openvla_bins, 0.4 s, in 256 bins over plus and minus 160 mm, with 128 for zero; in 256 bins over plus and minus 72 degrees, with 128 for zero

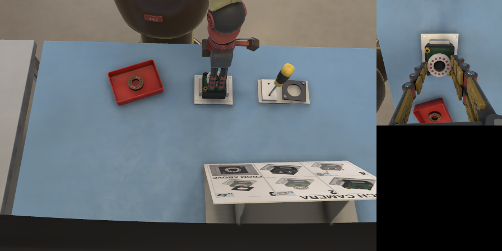R 79 -145 1051, -2 35 94, 3 94 -35, 48. Base. Camera 1029, 1 -35 -94

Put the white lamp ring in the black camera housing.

128 131 135 128 128 128 81 128 128 128
